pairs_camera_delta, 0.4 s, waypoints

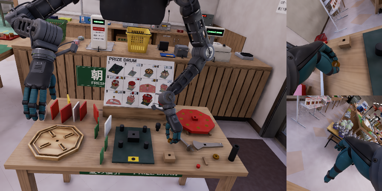R -298 31 603, -10 88 47, 5 48 -88, 96, tips 15 -12 123, 21 106 124, 4 106 125, -13 107 122. L 146 234 1040, -12 87 47, -55 -45 70, 21, tips 15 -28 124, 24 -64 125, 6 -64 125, -10 -43 56. Base. Camera 1516, 10 -88 -47

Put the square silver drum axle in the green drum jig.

R: position x=+0 y=+0 z=+0 | L: position x=-2 y=+11 z=+7 rotation rx=-1.1 ry=-0.5 rz=+0.7 grip=-14 thumb thumb_x=+0 thumb_y=-13 thumb_z=-4 index index_x=-1 index_y=+6 index_z=-1 middle middle_x=+0 middle_y=+7 middle_z=-2 ring ring_x=+0 ring_y=+1 ring_z=+1
